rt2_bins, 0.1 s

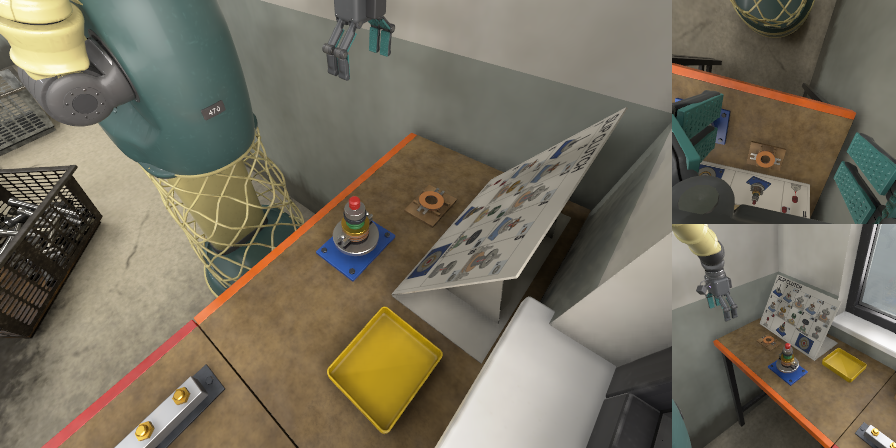R 492 221 286, 0 0 -100, 0 100 0, 112. Base. Camera 927 -261 588, -47 40 -79, 71 70 -7

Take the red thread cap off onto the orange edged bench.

0 128 128 128 128 128 128 0 140 128 128
